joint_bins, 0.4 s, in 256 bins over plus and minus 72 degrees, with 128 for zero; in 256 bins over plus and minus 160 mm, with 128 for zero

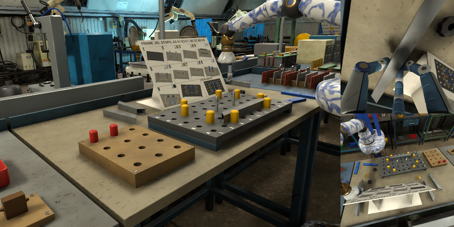R joints 11 69 18 44 -18 69 -87, 696 -53 47, 0 0 -100, 3 100 0, 15, tips 0 -26 147, 8 9 142, -3 9 144. Torso joints 594. Base. Camera -87 1107 298, 69 -66 -29, -70 -72 -2

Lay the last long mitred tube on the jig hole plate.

131 112 128 146 130 127 135 1 128 128 128 128 128 128 128 128 128 128 128 128 128
